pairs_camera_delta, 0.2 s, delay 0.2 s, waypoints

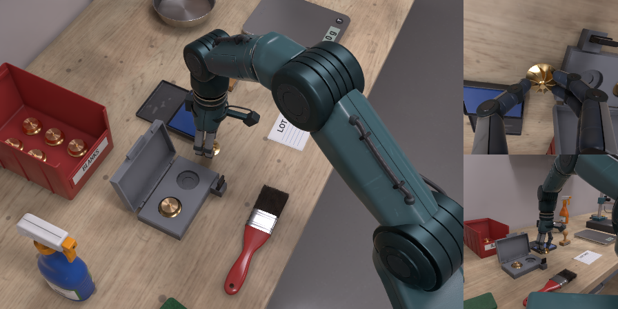R -42 -24 1023, -4 58 81, -26 78 -57, 23, tips 0 -18 122, 10 20 123, -10 19 123. Camera 891, 3 -56 -83

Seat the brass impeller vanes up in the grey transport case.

position x=-21 y=+28 z=-23 rotation rx=-0.1 ry=+0.0 rz=+0.0 grip=-15 thumb thumb_x=+0 thumb_y=+6 thumb_z=-2 index index_x=+0 index_y=-5 index_z=-1 middle middle_x=+0 middle_y=-5 middle_z=-1
